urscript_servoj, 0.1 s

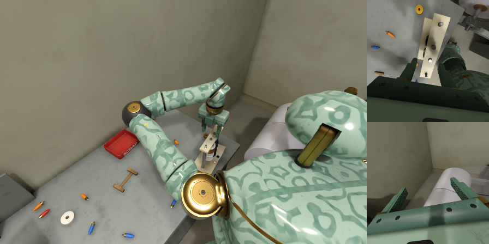R joints 26 4 13 144 147 107 145, 520 -342 1007, 92 -20 -34, -21 -98 2, 110. L joints 118 38 -89 118 -112 115 6, 422 133 1008, -1 0 -100, -60 -80 0, 53. Torso joints 241. Base. Camera -115 312 1594, 72 -8 -69, -11 -99 1
servoj([0.4529, 0.0658, 0.2313, 2.5080, 2.5733, 1.8610, 2.5232]) # right
rq_move(0) # right
servoj([2.0578, 0.6654, -1.5521, 2.0629, -1.9476, 2.0097, 0.1020]) # left
rq_move(132) # left
set_torso([0.241])
set_base([0.000, 0.000, 0.0000])

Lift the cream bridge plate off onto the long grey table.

servoj([0.4527, 0.0658, 0.2323, 2.5079, 2.5758, 1.8599, 2.5230]) # right
servoj([2.0498, 0.6163, -1.5519, 2.0163, -1.9540, 1.9993, 0.1101]) # left
set_base([0.000, 0.000, -0.0004])
